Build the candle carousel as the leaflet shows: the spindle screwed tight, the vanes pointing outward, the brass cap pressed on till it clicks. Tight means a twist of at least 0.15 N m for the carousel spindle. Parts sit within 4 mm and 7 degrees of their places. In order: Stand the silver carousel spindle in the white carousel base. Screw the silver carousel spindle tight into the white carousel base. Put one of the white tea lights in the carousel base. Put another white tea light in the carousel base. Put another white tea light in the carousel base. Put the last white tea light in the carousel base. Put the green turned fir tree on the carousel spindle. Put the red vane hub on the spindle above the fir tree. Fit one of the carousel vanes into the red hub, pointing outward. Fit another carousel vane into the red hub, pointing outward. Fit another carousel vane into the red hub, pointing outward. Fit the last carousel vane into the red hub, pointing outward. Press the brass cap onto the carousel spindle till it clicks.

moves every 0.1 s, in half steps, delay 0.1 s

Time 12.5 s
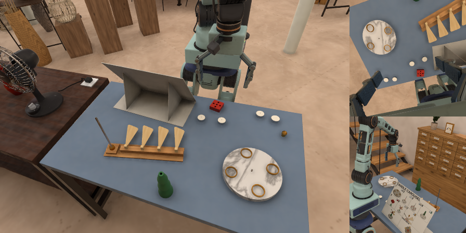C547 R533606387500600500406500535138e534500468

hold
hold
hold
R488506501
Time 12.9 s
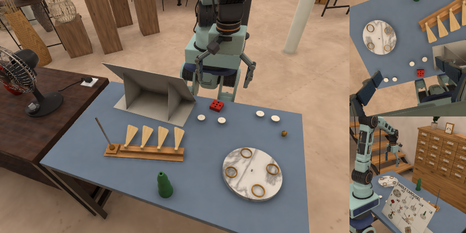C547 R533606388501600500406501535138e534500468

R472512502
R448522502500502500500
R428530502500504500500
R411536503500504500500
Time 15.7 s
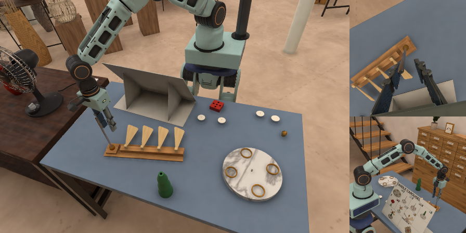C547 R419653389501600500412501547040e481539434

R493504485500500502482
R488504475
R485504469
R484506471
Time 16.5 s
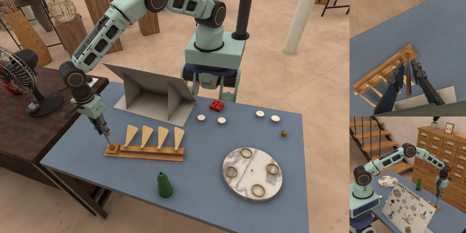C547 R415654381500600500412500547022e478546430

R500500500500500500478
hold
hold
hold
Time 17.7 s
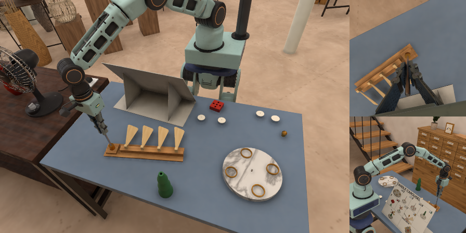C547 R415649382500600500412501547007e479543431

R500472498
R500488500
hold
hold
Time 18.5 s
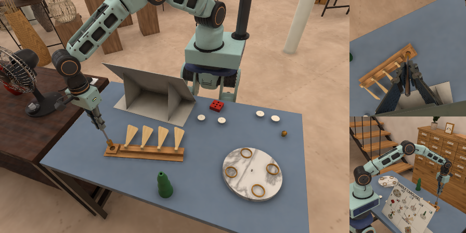C547 R418642381500600500410500543007e481540432

R557472487500476500500
R578472482500468500500
R596476478500462500500
R604486475502460498500
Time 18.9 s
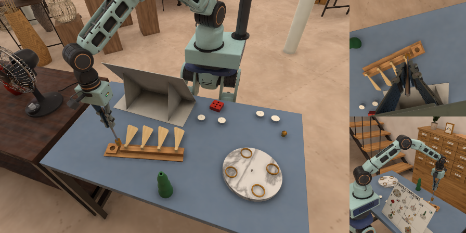C547 R433637377500600499403500522007e490530434

R607494473502460498500
R605498471500460498500
R607498471500462498500e546476498
R607502471500462498500e547480496
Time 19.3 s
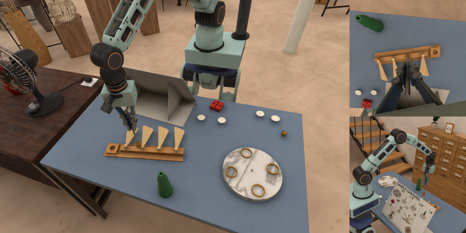C547 R459637370500600500401500489007e501524434

R609504473500462498500
R606504475500462498500
R606504477500462500500
R608504475500462498500
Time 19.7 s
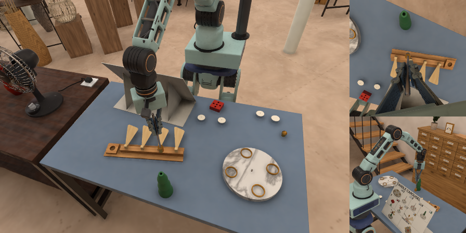C547 R483638365500600500408500460007e510520434

R609500473500460498500
R604500475500462498500
R606502477500462500500
R606506475500462500500
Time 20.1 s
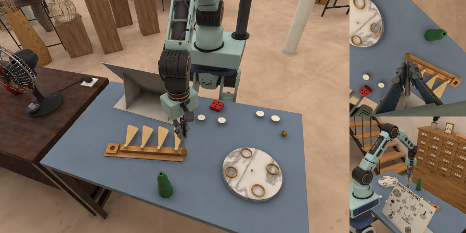C547 R503638360501600500421501439007e517519432

R609506473500462498500
R606504475500462498500
R604500477498462500500
R606500477498460500500
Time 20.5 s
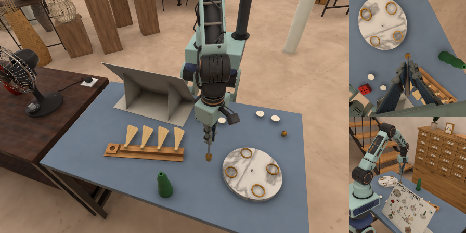C547 R526639354501600501442501418007e525521428

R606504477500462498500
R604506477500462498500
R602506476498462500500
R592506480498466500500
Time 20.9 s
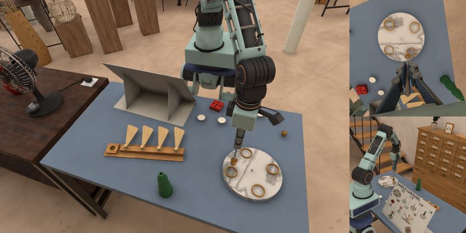C547 R552641349500600501472501404007e532525423

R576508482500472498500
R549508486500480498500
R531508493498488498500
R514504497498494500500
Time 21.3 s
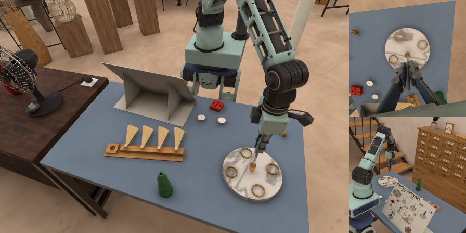C547 R561642346501600501484501401007e537530420

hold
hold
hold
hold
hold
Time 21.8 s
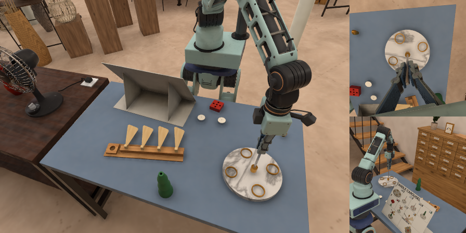C547 R562643346501600500485500401007e537530420

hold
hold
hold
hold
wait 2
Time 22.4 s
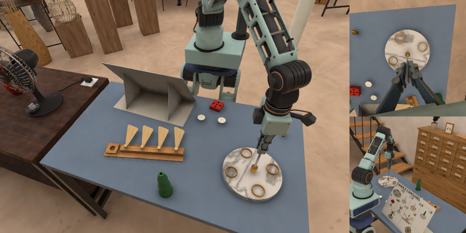C547 R562643346501600500485500401007e537530420

R498514502500500498500
R498528504498494496500
R498532504500458498500
R496532502502420500500
R498528502502402500500
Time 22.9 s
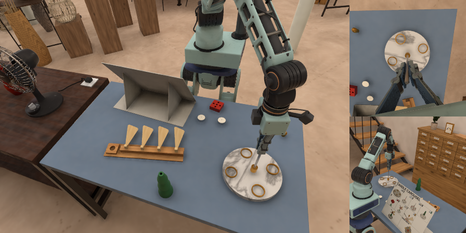C547 R562644347502600499506499400008e533531419

R498524502502398500500
R498522504502400502500
R498522502502400502500
R498522504502398500500
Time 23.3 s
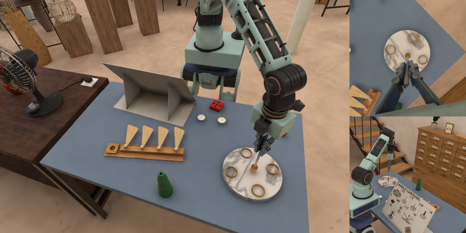C547 R562645347502600501578500437008e527534416

R498522502502396500500
R498522502500398502500
R498522502500406502500
R498520502502440500500
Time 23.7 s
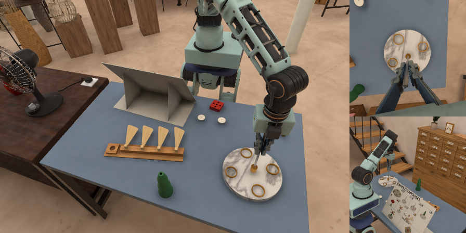C547 R562646347500600502600500498008e522538414

R498518500502478500500
hold
hold
R498508502
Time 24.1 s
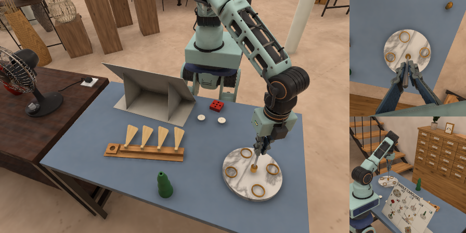C547 R562646347500600502599500516007e522539414

R498500502
R498496500500506500500
R498492500500516500500
R500490500502530500500
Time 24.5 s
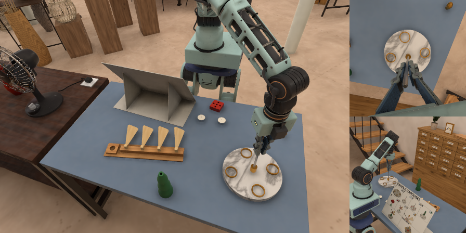C547 R562646347500600502599500510007e522538414

R500494500502544502500
R498498500502554502500
R498500500502560500500
R498500500500564498500
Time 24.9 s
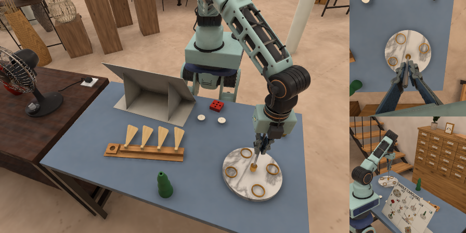C547 R561645347501600504596500472007e524537415

R498498500500564500500e517488507
R498498502502562500500
R500498502502562500500
R496498500502564500500
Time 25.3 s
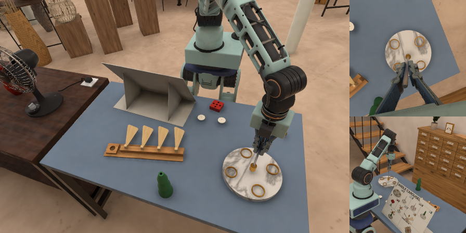C547 R561645347503600504576500435007e527534416

R498498500502562498500
R500498498502562498500
R498498500502564500500
R498498500500562500500
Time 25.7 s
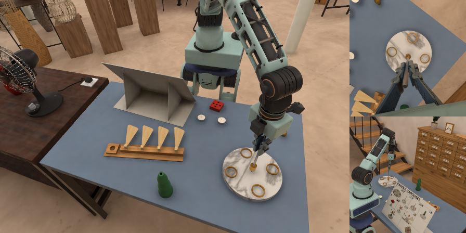C547 R561645347506600504538501407007e530533417

R498498500500560498500
R498498502500556498500
R498498500500548498500
R500498500500532500500
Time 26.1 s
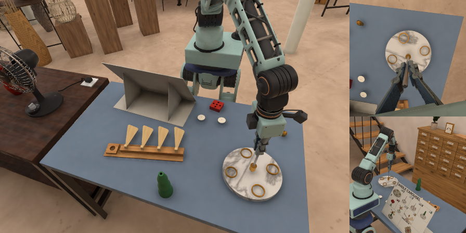C547 R560645347508600500490501400007e532530419

R500500500500520500500
hold
R498500500500502500500
R498498500
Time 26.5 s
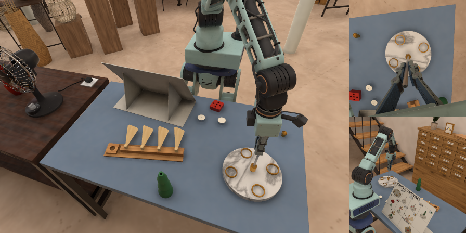C547 R560645347508600500481501402007e532530420

hold
hold
R500506502
R500512502500494498500
R500512500500458498500
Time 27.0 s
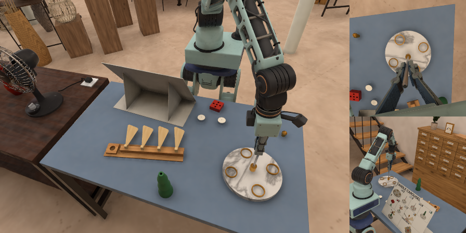C547 R560646347508600500482501402007e532530419

R500506496500418500500
R500502494500402500500
R502502494500398500500
R502502496500398500500
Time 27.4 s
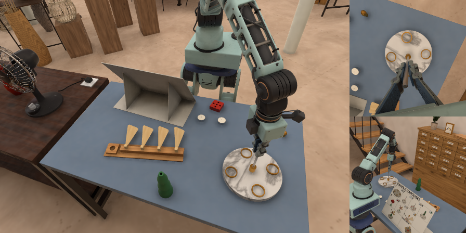C547 R560647346507600505539502408007e527536415

R504502496500398500500
R504502496498398500500
R504502498498398498500
R504504500500398498500
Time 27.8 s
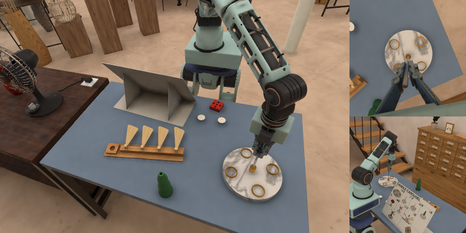C547 R561648346501600508596501471007e525541412

R504502498500406500500
R502502500500440500500
R500500500
hold
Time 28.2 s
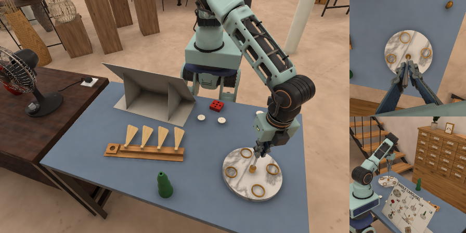C547 R562648346498600508599501516007e524544411

hold
R500502500
R500506502498508500500
R498508502498546500500
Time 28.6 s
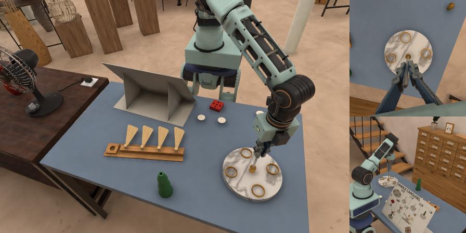C547 R562648346498600507600501510007e524543411

R498508502500588500500
R496508502502610500500
R496508502502614500500
R498508504502614502500
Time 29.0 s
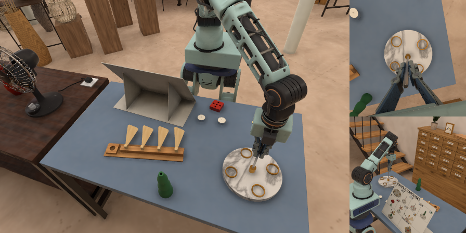C547 R561648346504600507583501444007e525540413

R500508504502612502500
R500508504502614500500e529474514
R500508504500614500500
R502508504502612500500
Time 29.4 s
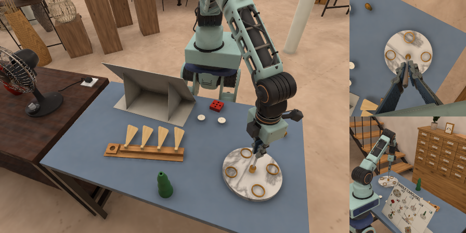C547 R560649347508600502515501401007e530533417

R502508504502614500500
R502510502502612500500
R502510502502614500500
R504510502502616500500
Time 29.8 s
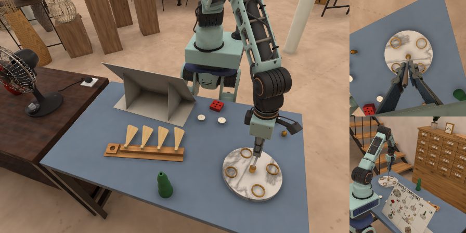C547 R560649348508600496437502423007e538529421

R504508500502614502500
R504508500502612500500
R504508498502614500500
R502508498500612500500
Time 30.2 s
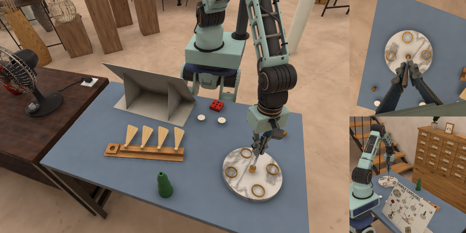C547 R561649348502600492400502496007e549527424

R502508496500614500500
R502508496500614500500
R500508496500616500500
R500508496500612500500
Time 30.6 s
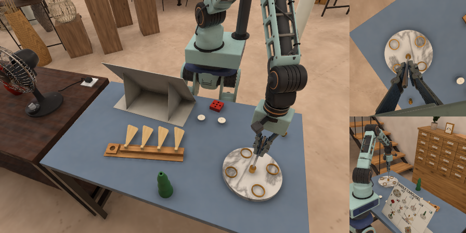C547 R562649348495600494438502579007e560530425

R500508496500612500500
R498508496500614500500
R498508496500616502500
R498508496500614502500
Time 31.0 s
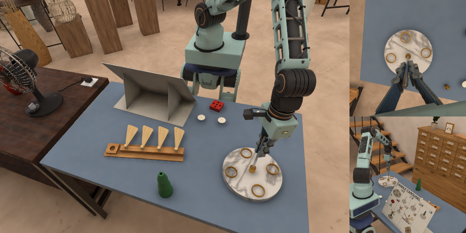C547 R563649347493600500518501598007e569536424

R496508498500612502500
R496508498500612500500e529534490
R494508498500614502500e525534490
R494508498500614502500e519530492
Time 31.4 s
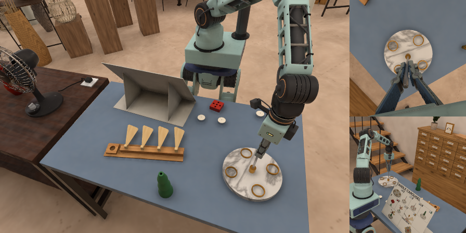C547 R562649346495600505579501562007e574542422

R494506500500606502500
R496506500500568502500
R498508502500524502515
hold
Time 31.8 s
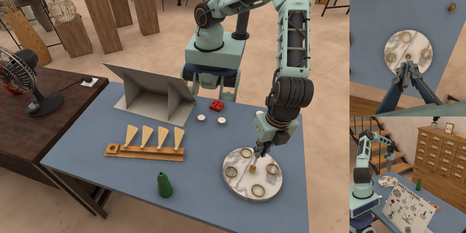C547 R562649346497600507599502516012e575545421

R500506500
hold
hold
hold
R498500500498454500500
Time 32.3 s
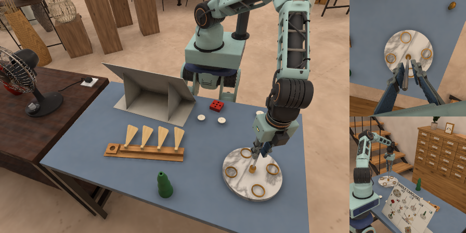C547 R562650346497600507599502516022e576546421

R498500502498406498500
R500498504498390498500
R500500504498390496500
R502500502498390496500
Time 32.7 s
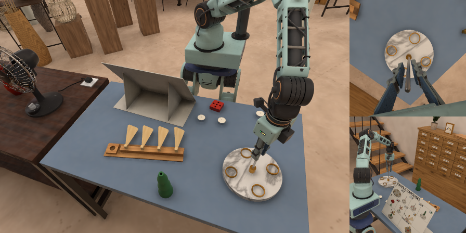C547 R561650346495600503569501573022e572540423

R500500500498388496500
R500500500498388496500
R500500502500388496500
R500500502502390496500
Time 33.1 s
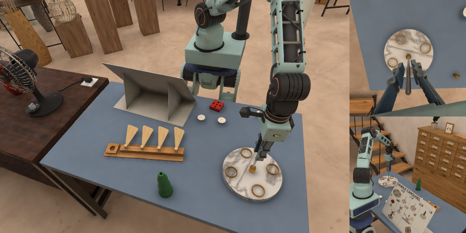C547 R561650347498600499481501598022e564534423

R500500502502390496500
R500500502502388496500
R500500502502390498500
R500500500500388500500e474496494
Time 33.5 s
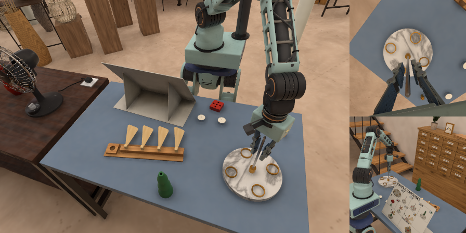C547 R561650347501600500420501561022e555532421

R500500500500390500500
R500500500500390500500
R500500500500390500500
R500500500500388500500
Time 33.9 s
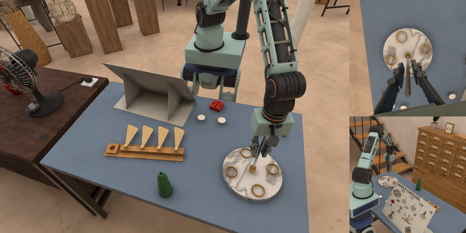C547 R561650347501600500402501482022e549531420

R500500500500388500500
R498500500500390500500
R500502500500392500500
R500502500500392500500
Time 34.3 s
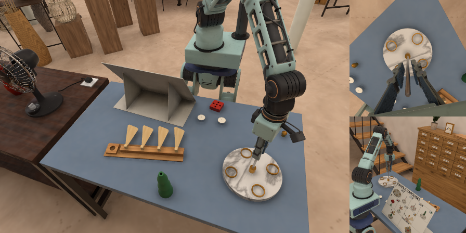C547 R562650347500600500457500410022e541532418

R500500500500390500500
R500500500500390500500
R500500500500388500500
R500500500500388500500
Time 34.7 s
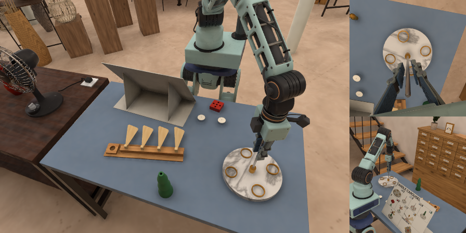C547 R562650347500600500528500404022e534533417

R500500500500388500500
R500500500500390500500
R500500500500390500500
R500500500500390500500
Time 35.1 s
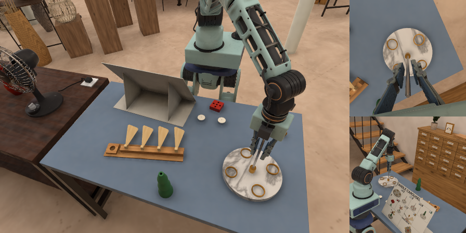C547 R562650347499600500591501458022e527536415

R500500500500398500478
R500500500500436500500
hold
hold
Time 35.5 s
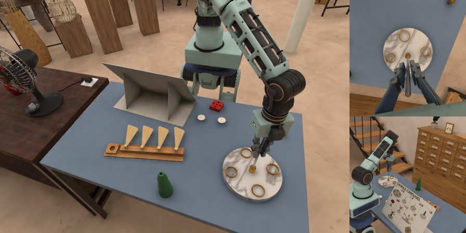C547 R562650347499600500599501516008e523538414

R500500500500500500500
hold
hold
hold
R500500500500548500500e520492504
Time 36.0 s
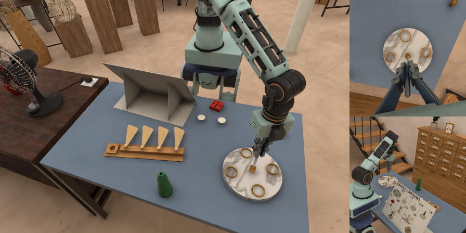C547 R562650347499600500599501516007e523538414

R500500500500594500500
R500502500500610500500
R500502500500610500500
R500502500500610500500
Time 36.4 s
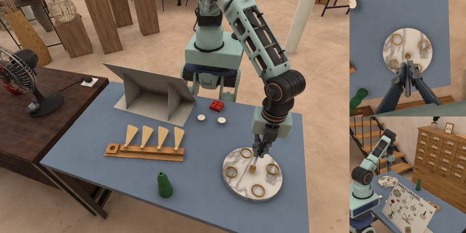C547 R562650347500600500583500444007e529535416

R500500500500612500500
R500502500502610500500
R500502500502612500500
R500502502500610502500
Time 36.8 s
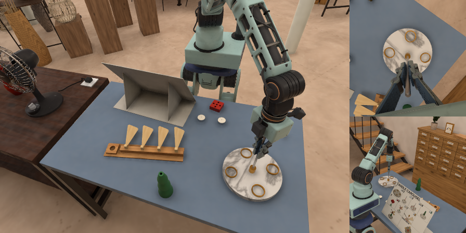C547 R562650347501600501524501403007e536533417

R500500502500610502500
R500500500502610500500
R500502500502610500500
R500502500500610502500
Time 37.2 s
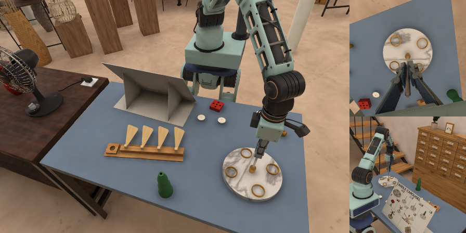C547 R562650347501600501435501424007e543532419

R500502500500612502500
R500502500500612500500e542500507
R500502500500610500500
R500502500500610500500
